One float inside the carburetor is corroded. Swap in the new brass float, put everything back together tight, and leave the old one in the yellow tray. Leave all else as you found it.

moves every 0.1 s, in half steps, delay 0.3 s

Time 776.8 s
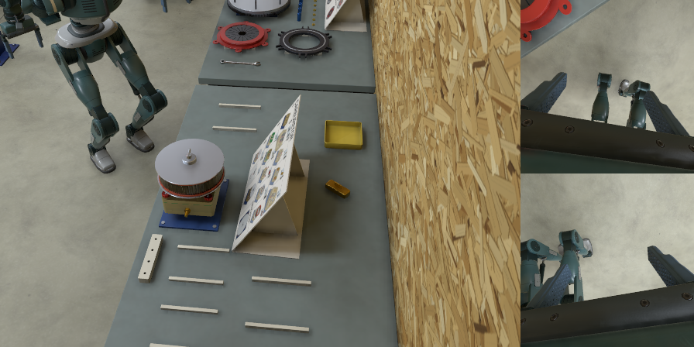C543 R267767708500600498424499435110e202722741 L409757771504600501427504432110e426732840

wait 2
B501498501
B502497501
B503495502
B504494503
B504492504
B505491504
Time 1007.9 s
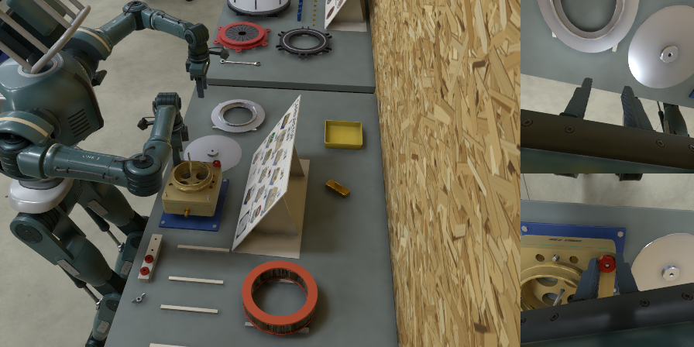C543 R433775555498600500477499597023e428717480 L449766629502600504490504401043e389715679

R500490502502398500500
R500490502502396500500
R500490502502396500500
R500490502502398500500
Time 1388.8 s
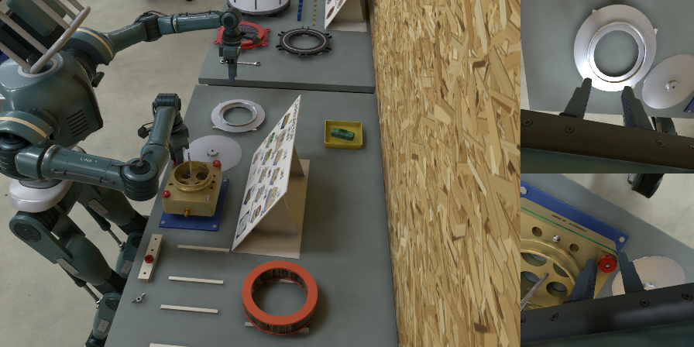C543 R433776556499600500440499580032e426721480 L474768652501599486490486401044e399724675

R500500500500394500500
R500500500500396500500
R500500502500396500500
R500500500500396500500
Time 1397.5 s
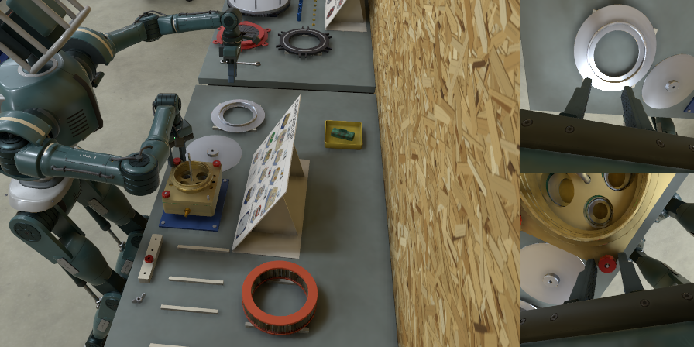C543 R432776556500600498422499437031e426717480 L474768652501599486490486401044e399724675

R500500500500396500500
R500500500500396500500
R500500500500394500500
R500500500500396500500
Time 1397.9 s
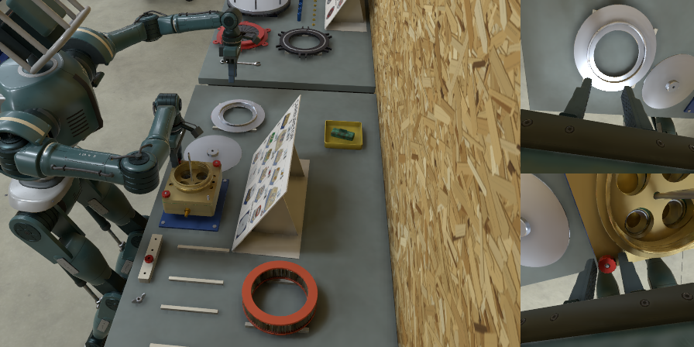C543 R432776555501600498491499400031e426715481 L474768652501599486490486401044e399724675

R500500500500406500500
R500500500500420500500
R500500500500444500500
R500500500500466500500
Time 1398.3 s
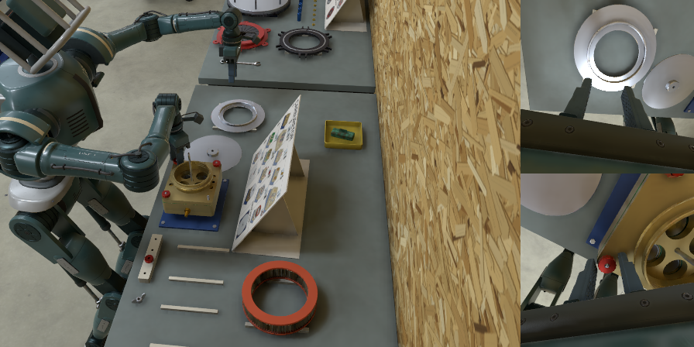C543 R432776555502600500566499424031e426714481 L474768652501599486490486401044e399724675

R500500500500484500500
hold
hold
R500498500500500500468
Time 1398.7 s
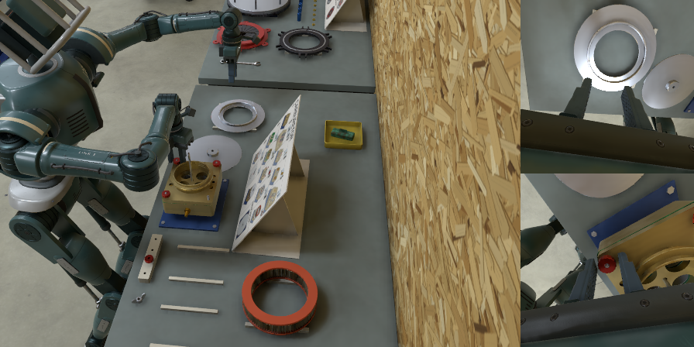C543 R432776554502600500592499461031e427714481 L474768652501599486490486401044e399724675

hold
R500500500
hold
hold
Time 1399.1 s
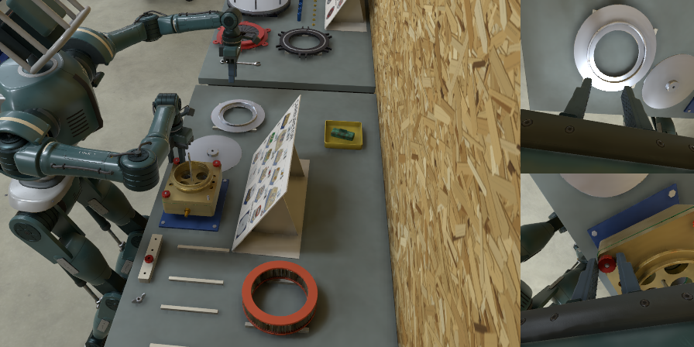C543 R432776554501600501593499463024e427714481 L474768652501599486490486401044e399724675

hold
R500500500500512500500
R500500500500526500500
R500500500500548500500
R500500500500570500500
R500500500500588500500
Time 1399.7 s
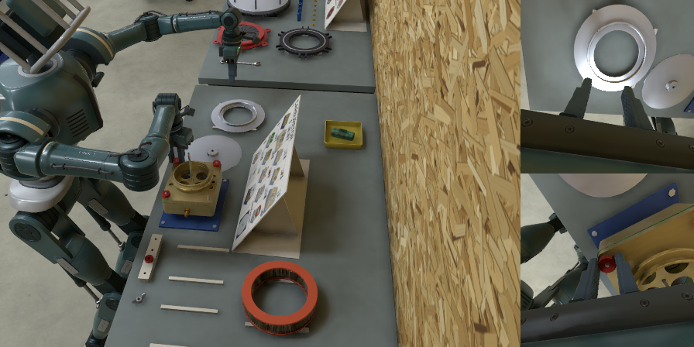C543 R432776554501600500591499459023e427714481 L474768652501599486490486401044e399724675

R500500500500600500500
R500500500500604500500
R500500500500604500500
R500500500500604500500
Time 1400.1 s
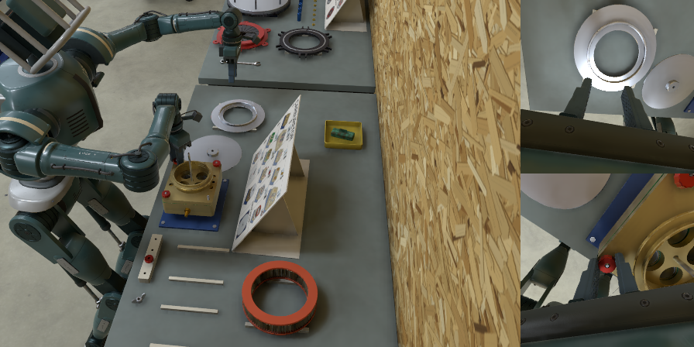C543 R432776555502600500561499420023e426714481 L474768652501599486490486401044e399724675

R500500500500606500500
R500500500500606500500
R500500500500604500500
R500500500500604500500
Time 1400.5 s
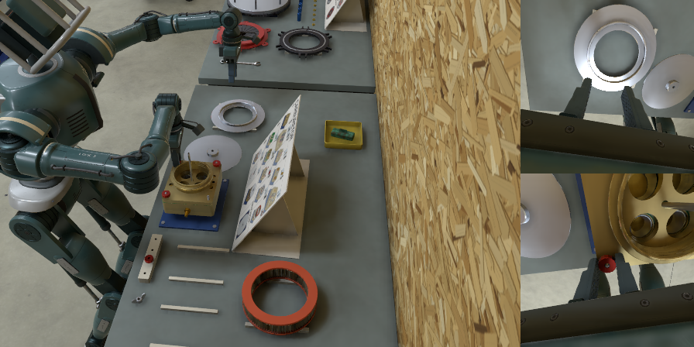C543 R431776555501600499485499401023e426715480 L474768652501599486490486401044e399724675

R500500500500604500500
R500500500500606500500
R500500500500606500500
R500500500500606500500
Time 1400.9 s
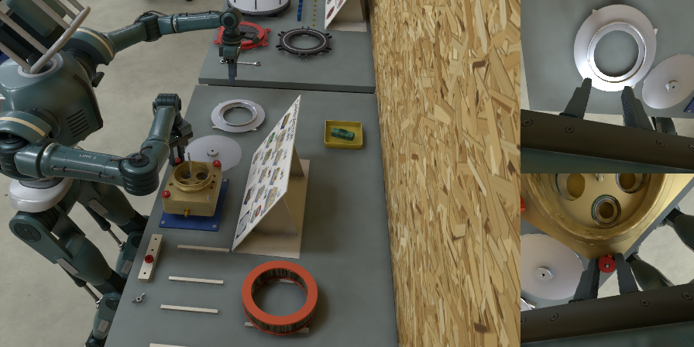C543 R432776556500600498418499442023e426717480 L474768652501599486490486401044e399724675

R500500500500606500500
R500500500500606500500
R500500500500604500500
R500500500500602500500
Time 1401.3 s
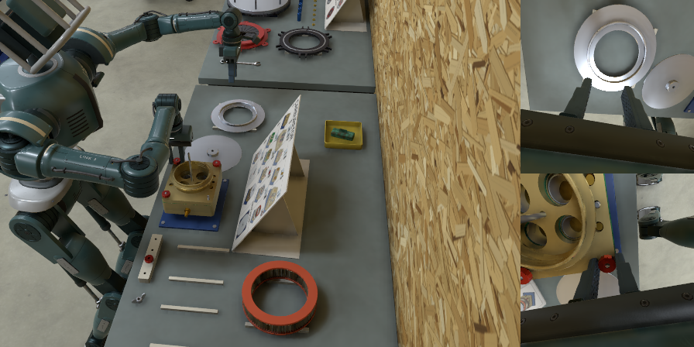C543 R432776556499600499402499518023e426719480 L474768652501599486490486401044e399724675

R500500500500600500500
R500500500500592500500
R500500500500584500500
R500500500500576500500
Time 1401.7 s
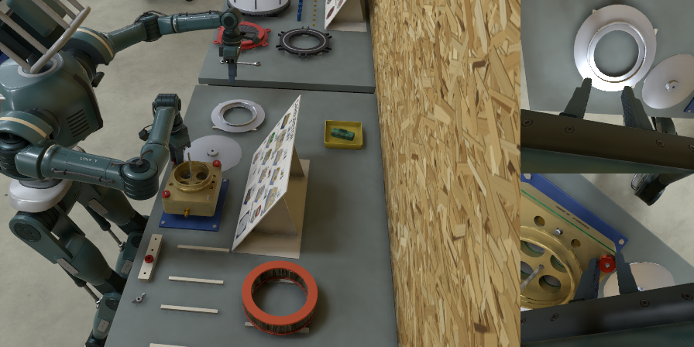C543 R433776556498600501443499582023e426720480 L474768652501599486490486401044e399724675

R500500500500572500500
R500500500500572500500
R500500500500574500500
R500500500500572500500
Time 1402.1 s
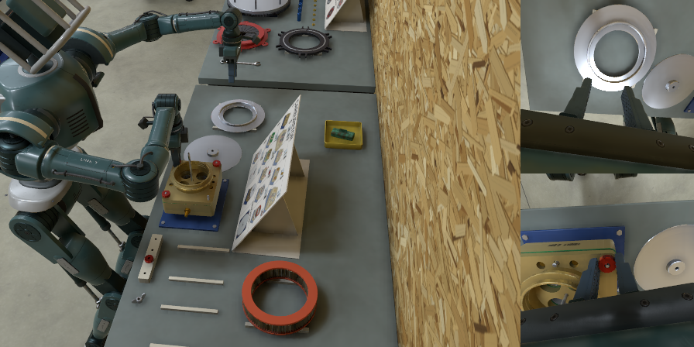C543 R433776555499600501503499600023e426722480 L474768652501599486490486401044e399724675

R502500500500572500500
R502500500500572500500
R500500500500572500500
R500500500500566500500
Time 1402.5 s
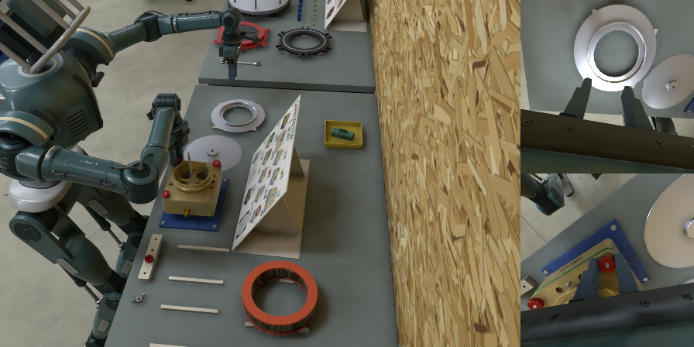C543 R433776555500600502553499585023e425724480 L474768652501599486490486401044e399724675

R500500500500554500500
R500500500500540500500
R500500500500526500500
R500500500500514500500
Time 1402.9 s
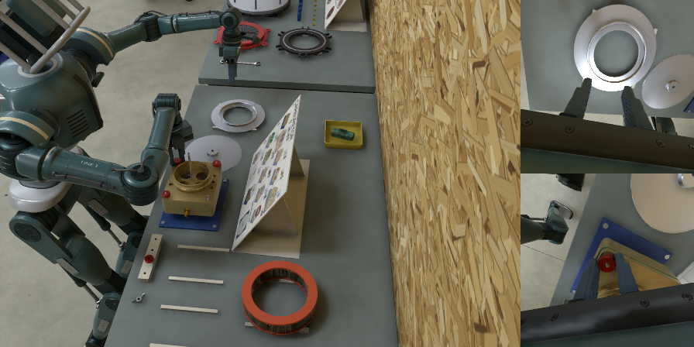C543 R433776554501600501588499547023e425726481 L474768652501599486490486401044e399724675

hold
hold
R500500500500520500500
R500500500500534500500
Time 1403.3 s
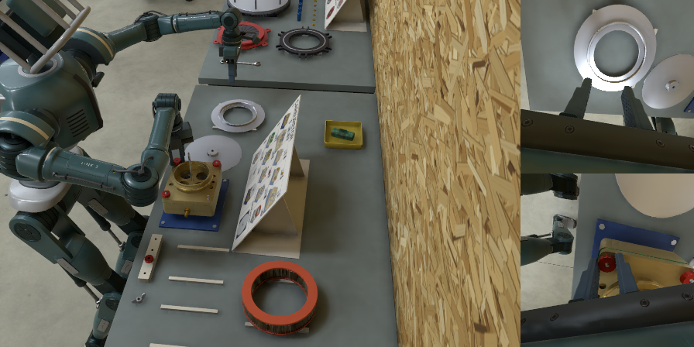C543 R433776554501600501596499529023e425727481 L474768652501599486490486401044e399724675

R500500500500524500500
R500500500500510500500
hold
hold
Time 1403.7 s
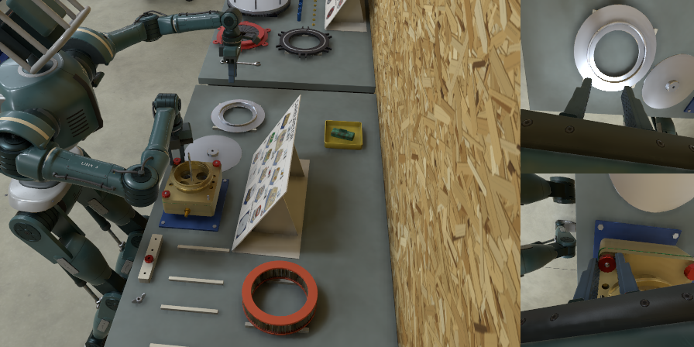C543 R432776554501600501599499516024e425727481 L474768652501599486490486401044e399724675

R500500500500500500514
R500500500500500500509
hold
hold
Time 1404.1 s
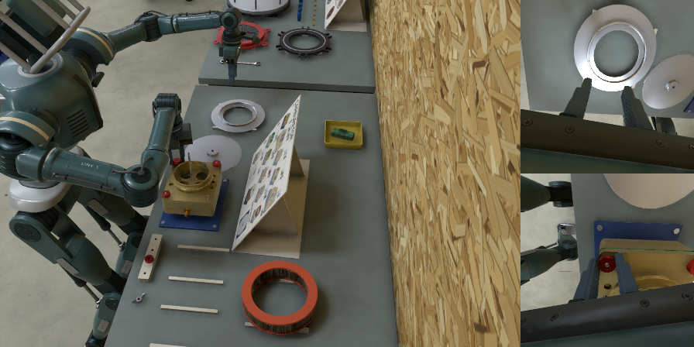C543 R432776554501600501599499512023e425727481 L474768652501599486490486401044e399724675

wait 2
R500498500
R500494500
R500488500
R500482500
R500478500
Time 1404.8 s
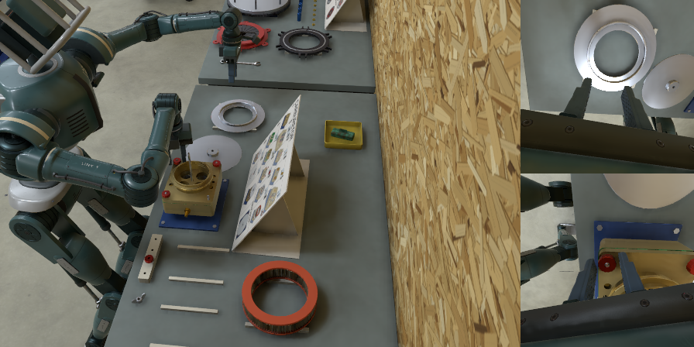C543 R432776554501600501599499512032e425727481 L474768652501599486490486401044e399724675

R500476500
R500476496500496500500
R497480492500492500500
R494484485500484500500
